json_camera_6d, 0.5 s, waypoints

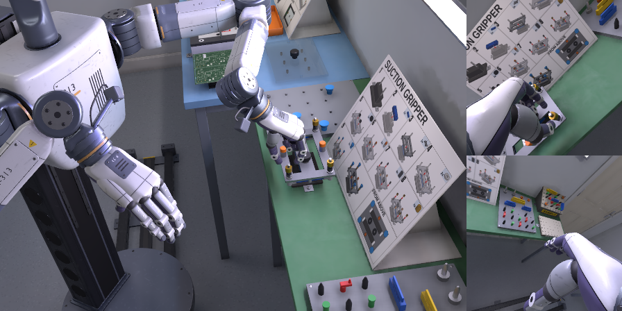R -140 100 877, 10 76 64, 89 23 -40, 96, tips 15 -12 123, 21 106 124, 4 106 125, -13 107 122, -28 104 102. L 129 9 1241, 10 75 65, -99 0 15, 15, tips 15 -26 124, 15 -68 125, 7 -44 74, -10 -41 65, -22 -39 60. Base. Camera 1754, -10 -76 -64
{"right": {"position": [-0.140, 0.100, 0.877], "rotation": [0.452, -0.609, 0.651, 0.886, 0.227, -0.403], "gripper": 0.096, "thumb": [0.015, -0.012, 0.123], "index": [0.021, 0.106, 0.124], "middle": [0.004, 0.106, 0.125], "ring": [-0.013, 0.107, 0.122], "little": [-0.028, 0.104, 0.102]}, "left": {"position": [0.129, 0.009, 1.241], "rotation": [-0.115, 0.656, -0.746, -0.989, -0.001, 0.151], "gripper": 0.015, "thumb": [0.015, -0.026, 0.124], "index": [0.015, -0.068, 0.125], "middle": [0.007, -0.044, 0.074], "ring": [-0.010, -0.041, 0.065], "little": [-0.022, -0.039, 0.060]}, "base": [0.000, 0.000, 0.000]}

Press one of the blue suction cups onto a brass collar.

{"right": {"position": [-0.141, 0.100, 0.877], "rotation": [0.453, -0.609, 0.651, 0.886, 0.227, -0.403], "gripper": 0.096, "thumb": [0.015, -0.012, 0.123], "index": [0.021, 0.106, 0.124], "middle": [0.004, 0.106, 0.125], "ring": [-0.013, 0.107, 0.122], "little": [-0.028, 0.104, 0.102]}, "left": {"position": [0.110, -0.071, 1.292], "rotation": [-0.425, 0.622, -0.658, -0.899, -0.209, 0.384], "gripper": 0.017, "thumb": [0.015, -0.024, 0.124], "index": [0.015, -0.069, 0.125], "middle": [0.006, -0.044, 0.074], "ring": [-0.010, -0.041, 0.065], "little": [-0.021, -0.039, 0.059]}, "base": [0.000, 0.000, 0.000]}
